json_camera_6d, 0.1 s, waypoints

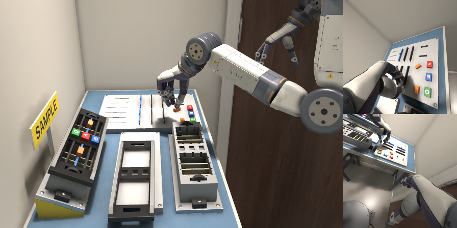R 357 -165 1110, 9 96 26, -97 2 24, 96, tips 15 -12 123, 21 106 124, 4 106 125, -13 107 122, -28 104 102. L 8 -34 993, -6 90 44, 70 35 -62, 11, tips 15 -34 124, 24 -59 125, 6 -60 126, -10 -40 66, -21 -39 59. Base. Camera 470, 1 -90 -44
{"right": {"position": [0.357, -0.165, 1.110], "rotation": [-0.221, 0.275, -0.936, -0.972, 0.022, 0.236], "gripper": 0.096, "thumb": [0.015, -0.012, 0.123], "index": [0.021, 0.106, 0.124], "middle": [0.004, 0.106, 0.125], "ring": [-0.013, 0.107, 0.122], "little": [-0.028, 0.104, 0.102]}, "left": {"position": [0.008, -0.034, 0.993], "rotation": [0.713, -0.266, 0.649, 0.699, 0.355, -0.621], "gripper": 0.011, "thumb": [0.015, -0.034, 0.124], "index": [0.024, -0.059, 0.125], "middle": [0.006, -0.060, 0.126], "ring": [-0.010, -0.040, 0.066], "little": [-0.021, -0.039, 0.059]}, "base": [0.000, 0.000, 0.000]}

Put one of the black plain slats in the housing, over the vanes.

{"right": {"position": [0.357, -0.164, 1.110], "rotation": [-0.226, 0.270, -0.936, -0.971, 0.019, 0.240], "gripper": 0.096, "thumb": [0.015, -0.012, 0.123], "index": [0.021, 0.106, 0.124], "middle": [0.004, 0.106, 0.125], "ring": [-0.013, 0.107, 0.122], "little": [-0.028, 0.104, 0.102]}, "left": {"position": [0.000, -0.042, 1.022], "rotation": [0.581, -0.326, 0.746, 0.812, 0.295, -0.503], "gripper": 0.010, "thumb": [0.015, -0.034, 0.124], "index": [0.024, -0.058, 0.125], "middle": [0.006, -0.059, 0.125], "ring": [-0.010, -0.040, 0.066], "little": [-0.021, -0.039, 0.059]}, "base": [0.000, 0.000, 0.000]}
